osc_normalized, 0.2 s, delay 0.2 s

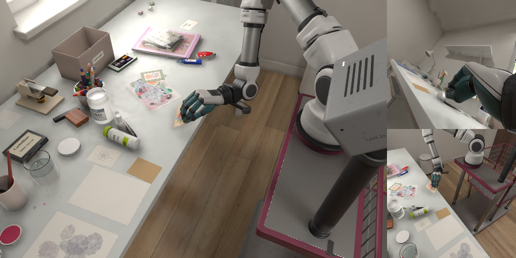R 679 -33 68, 50 66 -56, 34 44 83, 0, tips 15 40 124, 21 52 126, 4 50 125, -13 47 122. Camera 379 582 764, 28 -62 -74, -91 -41 0

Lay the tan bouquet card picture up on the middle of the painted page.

[-0.003, 0.002, 0.008, 0.000, 0.000, 0.000, 1.00, 0.000, 0.006, -0.004, 0.000, 0.000, 0.000, 0.000, 0.000, 0.000, 0.000, 0.000, 0.000]
